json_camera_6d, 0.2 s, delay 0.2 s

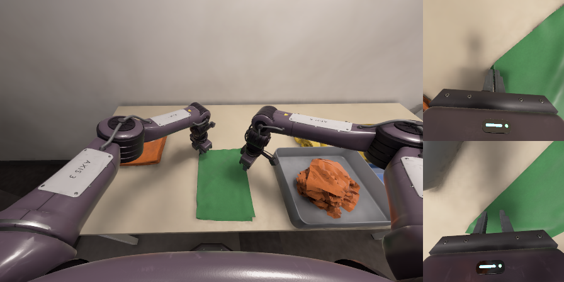R 165 114 695, 0 61 79, -64 61 -47, 28. L -52 55 812, 0 55 83, 71 59 -39, 2. Base. Head 0 50. Camera 681, 0 -64 -77
{"right": {"position": [0.165, 0.114, 0.695], "rotation": [0.768, 0.505, -0.393, -0.640, 0.607, -0.471], "gripper": 0.028}, "left": {"position": [-0.052, 0.055, 0.812], "rotation": [0.706, -0.588, 0.394, 0.708, 0.589, -0.389], "gripper": 0.002}, "base": [0.000, 0.000, 0.000], "head": [0.001, 0.874]}

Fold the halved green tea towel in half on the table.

{"right": {"position": [0.167, 0.186, 0.635], "rotation": [0.800, 0.461, -0.384, -0.600, 0.617, -0.508], "gripper": 0.033}, "left": {"position": [-0.052, 0.055, 0.813], "rotation": [0.706, -0.588, 0.394, 0.708, 0.590, -0.389], "gripper": 0.001}, "base": [0.000, 0.000, 0.000], "head": [0.000, 0.874]}
